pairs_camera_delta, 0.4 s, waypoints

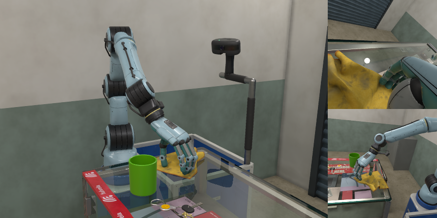R 43 183 1118, 1 97 23, 88 10 -46, 67, tips 18 13 148, 25 98 149, 5 98 149, -15 99 145, -33 101 130. Camera 1370, 0 -97 -25

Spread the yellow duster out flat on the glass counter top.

position x=+16 y=+6 z=-17 rotation rx=+0.3 ry=-19.3 rz=-5.3 grip=-1 thumb thumb_x=+0 thumb_y=+1 thumb_z=+0 index index_x=+0 index_y=+1 index_z=+0 middle middle_x=+0 middle_y=-1 middle_z=+0 ring ring_x=+0 ring_y=+0 ring_z=+0 little little_x=+0 little_y=+0 little_z=+0
